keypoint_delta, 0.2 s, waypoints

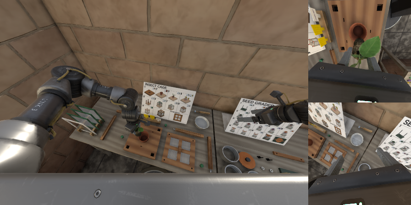R 494 471 280, -21 87 45, 91 0 42, 100. L -116 639 276, 0 100 0, -49 0 -87, 44. Base. Head 0 52. Camera 829, 0 79 62, 100 0 0

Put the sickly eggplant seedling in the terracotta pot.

R500499500 L520503497517500498484500502 B500500500
